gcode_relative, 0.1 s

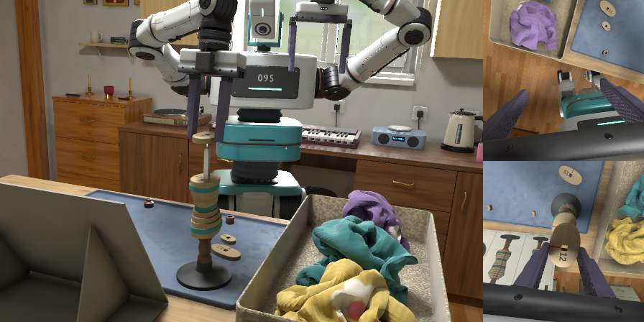R 604 -177 330, 15 -8 -99, 44 90 0, 50. L 280 120 455, 0 0 -100, 0 -100 0, 128. Base. Camera 1514 -179 514, -96 8 -25, 7 100 4

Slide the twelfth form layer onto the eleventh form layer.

T1 G91 G1 X0.0 Y0.2 Z-1.8 A0.0 B0.0 C0.0 S41.8
